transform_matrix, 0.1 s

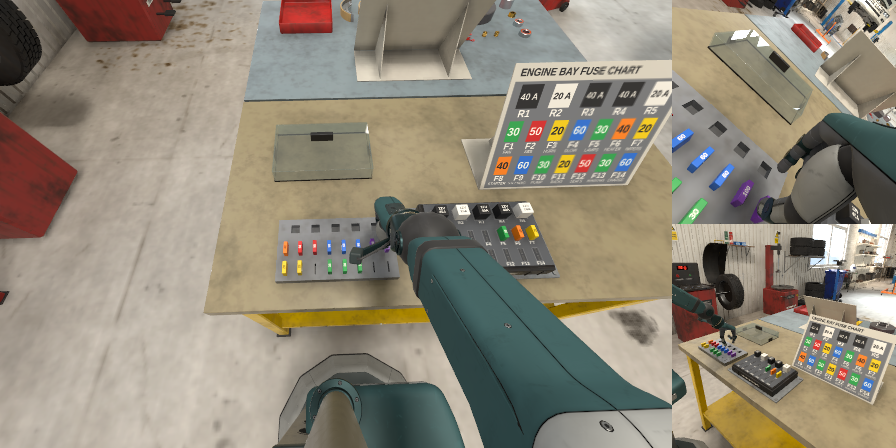R 45 484 101, 0 0 -100, 0 100 0, 20, tips 15 22 124, 15 71 126, 6 43 74. Base. Head 88 62. Camera -59 237 613, 2 47 -88, 100 -3 0
matrix: -1.000 0.003 0.000 0.045 0.003 1.000 0.001 0.484 0.000 0.001 -1.000 0.101; gripper: 0.020; thumb: 0.015 0.022 0.124; index: 0.015 0.071 0.126; middle: 0.006 0.043 0.074
base: 0.000 0.000 0.000
head: 1.536 1.082

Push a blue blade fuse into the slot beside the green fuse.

matrix: -1.000 0.005 0.000 0.046 0.005 1.000 0.001 0.484 0.000 0.001 -1.000 0.101; index: 0.016 0.071 0.126; middle: 0.006 0.044 0.074
base: -0.030 0.000 0.000
